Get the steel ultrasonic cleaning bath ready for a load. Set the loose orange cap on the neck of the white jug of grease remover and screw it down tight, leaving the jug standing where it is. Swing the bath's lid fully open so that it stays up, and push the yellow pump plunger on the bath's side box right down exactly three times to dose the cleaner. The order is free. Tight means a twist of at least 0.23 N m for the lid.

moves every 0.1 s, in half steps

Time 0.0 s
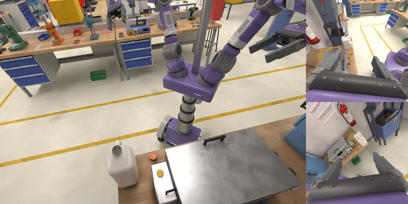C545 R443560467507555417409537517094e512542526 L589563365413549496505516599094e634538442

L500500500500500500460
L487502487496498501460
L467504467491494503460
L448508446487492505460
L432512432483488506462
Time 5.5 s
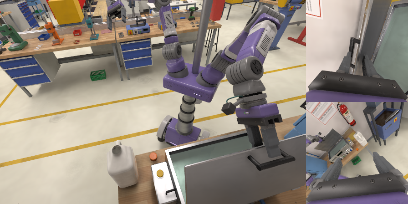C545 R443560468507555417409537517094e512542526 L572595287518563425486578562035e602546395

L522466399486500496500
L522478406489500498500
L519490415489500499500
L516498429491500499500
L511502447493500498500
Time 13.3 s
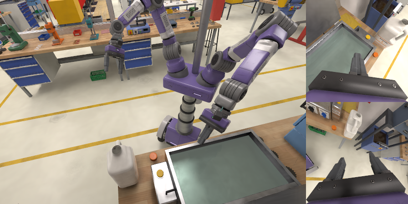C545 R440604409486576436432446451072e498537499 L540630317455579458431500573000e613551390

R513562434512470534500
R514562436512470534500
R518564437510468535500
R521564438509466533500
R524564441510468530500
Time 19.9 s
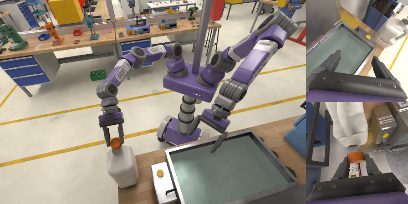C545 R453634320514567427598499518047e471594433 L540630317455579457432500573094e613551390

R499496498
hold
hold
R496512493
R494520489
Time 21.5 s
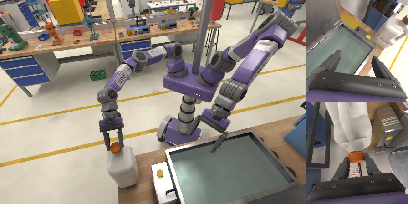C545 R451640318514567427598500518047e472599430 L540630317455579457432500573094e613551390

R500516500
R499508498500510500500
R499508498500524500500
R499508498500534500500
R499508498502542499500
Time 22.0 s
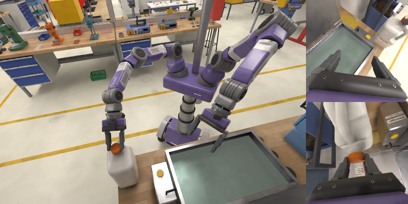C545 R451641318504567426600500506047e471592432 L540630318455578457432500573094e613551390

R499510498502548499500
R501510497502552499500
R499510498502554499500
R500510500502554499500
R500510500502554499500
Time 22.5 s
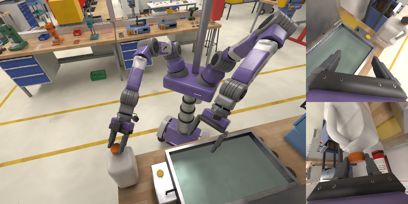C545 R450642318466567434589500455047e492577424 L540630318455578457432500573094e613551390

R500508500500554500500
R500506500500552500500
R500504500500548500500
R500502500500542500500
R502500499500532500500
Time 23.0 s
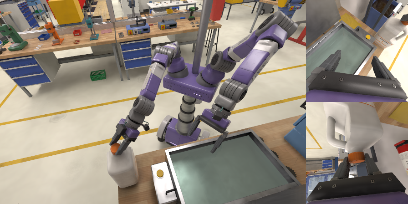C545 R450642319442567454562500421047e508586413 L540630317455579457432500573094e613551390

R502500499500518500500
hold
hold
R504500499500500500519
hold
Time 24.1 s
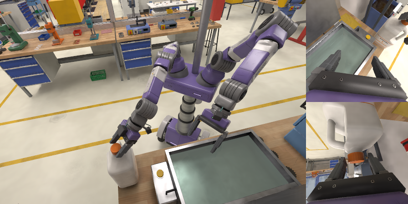C545 R450642318438567460554500416066e509590412 L540630317455579457432500573094e613551390

R498500501500472500500
R498498501500458500500
R500500500502448499500
R501502497501442497500
R503504497499438498500
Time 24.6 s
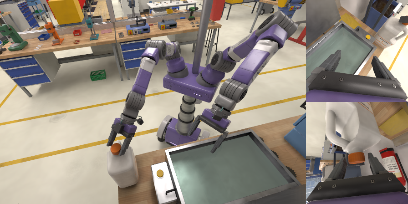C545 R450642318462568437586500448066e499578420 L540630317455578457432500573094e613551390

R504500499499438498500
R504498499500440500500e397534550
R502496499498442501500
R502498499499444498500
R498498501499450498500
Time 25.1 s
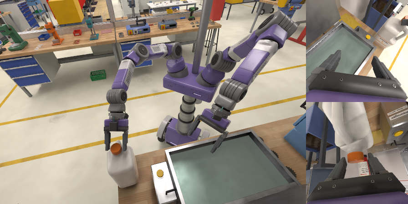C545 R451641318500567426600501500066e474588432 L540630317455579457432500573094e613551390

R498502501499458498500
R501502502499470498500
hold
hold
hold
R500500500500500500460
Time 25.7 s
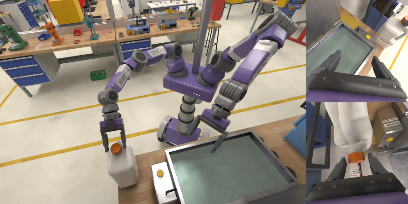C545 R451642318513567427598500518066e472598430 L540630317455579457432500573094e613551390

R500500500500500500460
R500500500500500500460
hold
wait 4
R500500500500500500460
R500500500500500500460
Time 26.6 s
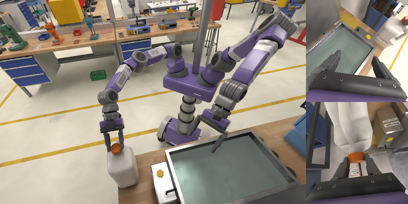C545 R451642318513567427598500518047e472598430 L540630317455579457432500573094e613551390

R500500500500500500490
R499500498500510500490
R499502498500520500490
R499504498500532500500
R499506498500540500500
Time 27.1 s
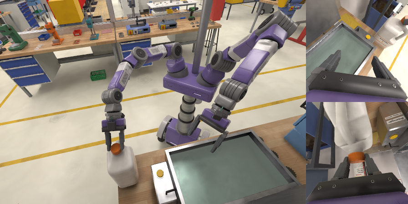C545 R451642318502567426600500503046e472592432 L540630318455578457432500573094e613551390

R499508498500546500500
R499510498502550499500
R497510499502552499500
R497510499502554499500
R498510501502554499500
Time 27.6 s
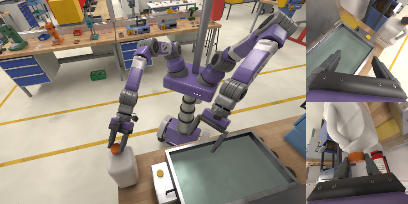C545 R450642318468567433590500457046e492577424 L540630318455578457432500573094e613551390

R496508501500554500500
R496506501502554499500
R496504501502550499500
R498502501500542500500
R498500501500534500500
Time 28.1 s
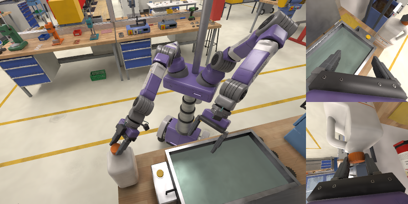C545 R450642319442567453563500422046e510586413 L540630317455578457432500573094e613551390

R500500500500522500500
hold
hold
R500500500500500500520
hold
hold
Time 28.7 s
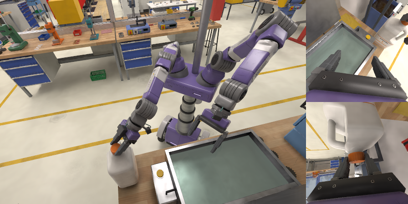C545 R450642319437567461552500415046e510591412 L540630317455578457432500573094e613551390

hold
hold
hold
R502502499500498500500
R499500498500488500500
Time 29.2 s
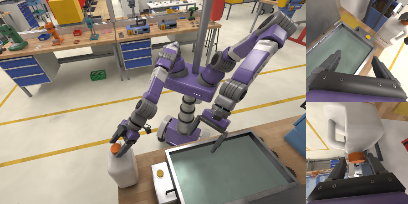C545 R450642319437567461553500415066e510590412 L540630317455579457432500573094e613551390

R499498498500474500500
R500500500500460500500
R502502499502450499500
R502502499501442497500
R503502497499438498500
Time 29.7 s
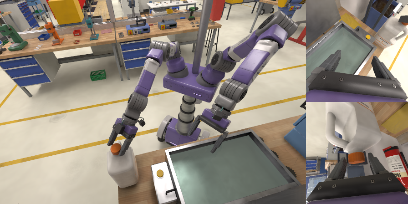C545 R450642318457568440581500442066e501578419 L540630317455578457432500573094e613551390

R503500497500436500500e394502554
R504498499500436500500
R502496499499440498500e407550543
R498498501499444498500
R502498499497448499500
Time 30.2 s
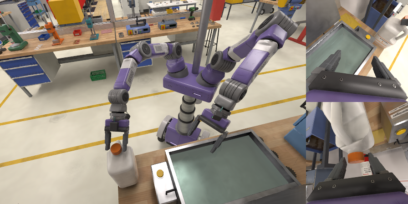C545 R452642318496568426600500495066e476587430 L540630317455579457432500573094e613551390

R498500501497458499500
R501502502499472498500
R501502502500486500500
hold
hold
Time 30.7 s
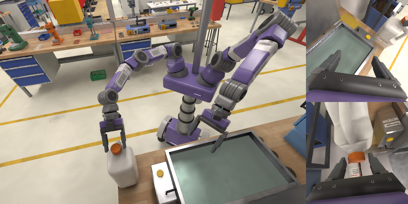C545 R451642318513567427598500518066e473597429 L540630317455578457432500573094e613551390

hold
R500502500499500498460
R500500500500500500460
R500500500500500500460
R502500499500500500460
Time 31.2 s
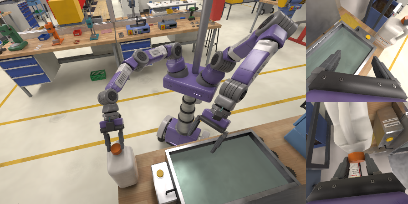C545 R451642318513567427598500518047e473597429 L540630317455578457432500573094e613551390

R500500500500500500490
R500500500500500500490
R500500500500504500490
R499502498500516500500
R499502498502526499500
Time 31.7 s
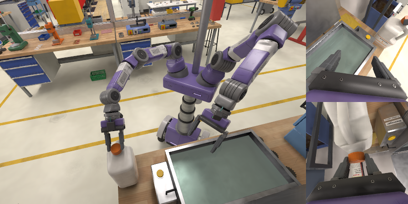C545 R451642318509567426599500513046e473594430 L540630317455578457432500573094e613551390

R499504498502536499500 L499500498
R499506498500544500500
R499510498502550499500
R499512498502552499500
R498512501502552499500
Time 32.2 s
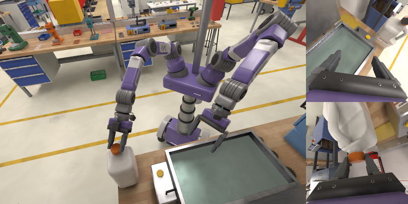C545 R451642318475567430594500466046e486579427 L540630317455578457432500573094e613551390

R498510501502554499500
R498510501502554499500
R498508501502554499500
R496506501502552499500
R498504501502546499500
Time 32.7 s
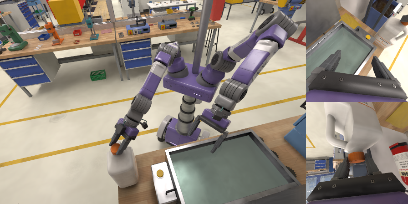C545 R450642319446567448569500428046e511583414 L540630317455578457432500573094e613551390

R498502501500538500500
R500502500500528500500
hold
hold
hold
hold
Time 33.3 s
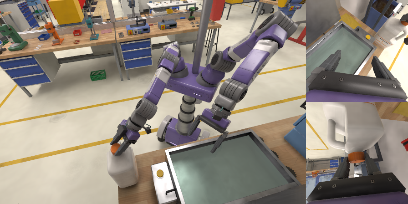C545 R450642319437567461553500415046e514592411 L540630317455578457432500573094e613551390

hold
R502502499500500500520
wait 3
R500500500
hold
R497498499500496500500
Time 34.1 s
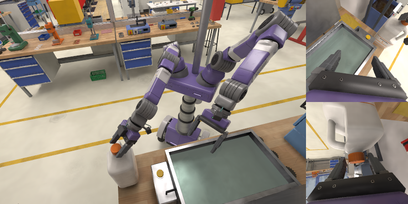C545 R450642319437567461553500415066e514591411 L540630317455579457432500573094e613551390

R499498498502482499500
R499500498502468499500
R502500499499454498500
R502502499499444498500
R502502499500438500500
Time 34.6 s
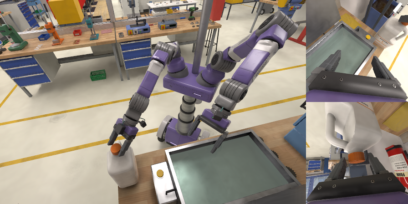C545 R450642318454567442578500437066e506579417 L540630317455578457432500573094e613551390

R504502499500434500500e390482555
R503498497499434498500
R501496497499436498500e390538549
R498494501497440499500
R502498499497444499500
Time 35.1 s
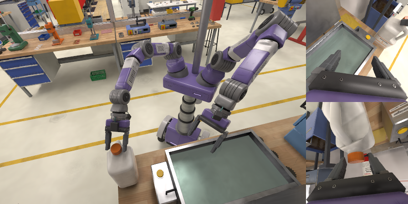C545 R452642318494567426600500492066e479584429 L540630317455578457432500573094e613551390

R498500501499456498500
R499502503499468498500
R501502502500482500500
R501502502500494500500
hold
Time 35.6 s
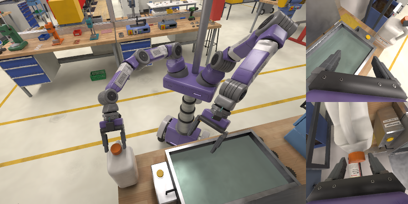C545 R451642318513567427598500518066e474595429 L540630317455579457432500573094e613551390

hold
R500500500500500500460
R500500500500500500460
R500500500500500500460
hold
R500500500500500500460
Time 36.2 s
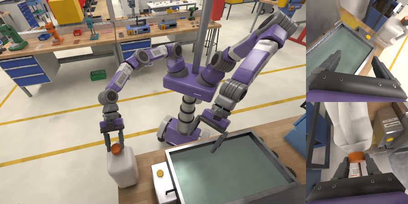C545 R451642318513567427598500518047e474595429 L540630317455579457432500573094e613551390

R500500500500500500490
R500500500500502500490
R499502498500512500490
R499502498500524500500
R499504498500536500500
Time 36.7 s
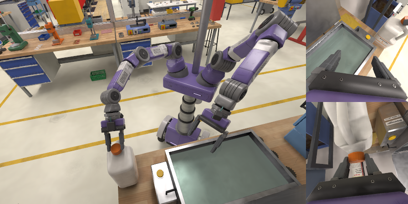C545 R451642318506567426600500509047e475591430 L540630317455578457432500573094e613551390

R499506498502544499500
R499510498502550499500
R499512498502554499500
R497514499502556499500
R498514501502558499500
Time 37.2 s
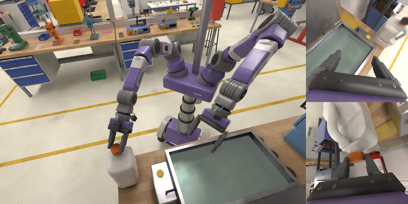C545 R451642318475567430594500466047e494577423 L540630317455578457432500573094e613551390

R496514501502558499500
R496514501502558499500
R496514501502552499500
R498512501502546499500
R498512501502536499500
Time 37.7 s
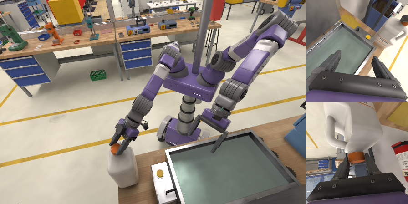C545 R450642319444567451566500425047e516587412 L540630317455578457432500573094e613551390

R500512500502526499500
R500512500502516499500
hold
hold
R498512501502504499527
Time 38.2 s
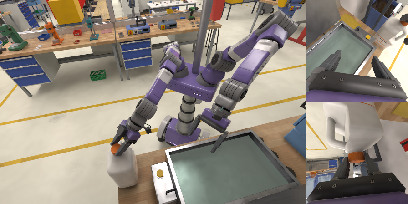C545 R450642318437567460554500416047e516593410 L540630317455578457432500573094e613551390

hold
hold
R498506501
hold
hold
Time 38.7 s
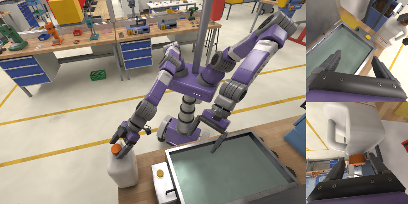C545 R449644319437567461553500415074e516594410 L540630317455579457432500573094e613551390

R503496501
R511480509
R524456519
R535444534
R540448548
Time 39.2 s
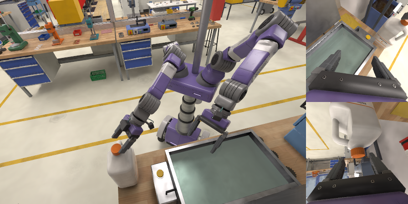C545 R454636323437567461553500415074e523583412 L540630317455579457432500573094e613551390

R542450555
R542450560
R537456553
R529468541
R515484525
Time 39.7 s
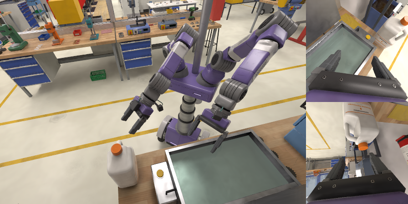C545 R465624337437567461553500415074e537564423 L540630317455578457432500573094e613551390

R503494508
hold
hold
hold
hold
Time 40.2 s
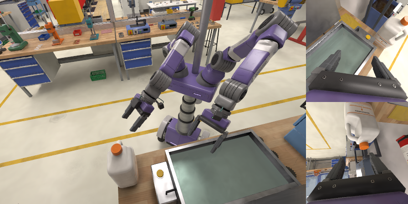C545 R465623338437567461553500415074e538563424 L540630317455579457432500573094e613551390

hold
hold
hold
hold
hold
